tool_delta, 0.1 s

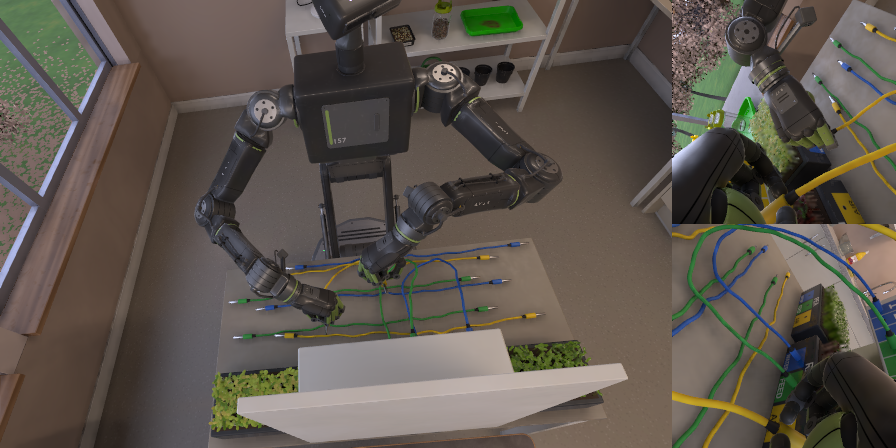R -109 927 319, 14 92 -36, 99 -13 4, 3, tips 18 33 108, 18 57 108, 7 45 63, -10 43 56, -22 42 51. L 27 767 346, 5 91 -40, 100 -1 9, 1, tips 18 -35 106, 18 -57 107, 7 -45 62, -10 -42 56, -22 -42 51. Base. Camera 1035, -8 83 55, 100 10 0

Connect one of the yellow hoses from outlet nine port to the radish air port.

R501534542497509498498t502520487i504483488m500500500r500500500l500500500 L493484502501502502499t503484491i504516489m500500500r500500500l501500500 B500500500
